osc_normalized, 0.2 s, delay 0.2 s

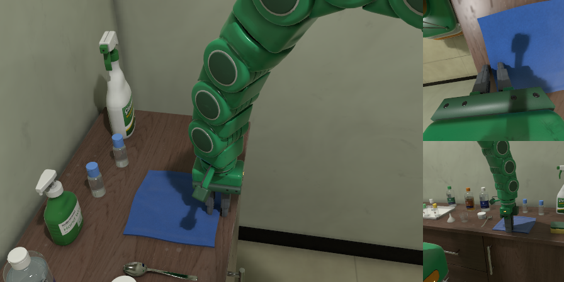R 320 459 815, 0 0 -100, 1 100 0, 20. Camera -236 378 1473, 75 13 -65, 17 -99 0

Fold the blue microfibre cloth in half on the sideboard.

[0.000, 0.000, 0.000, 0.000, 0.000, 0.000, 1.00]
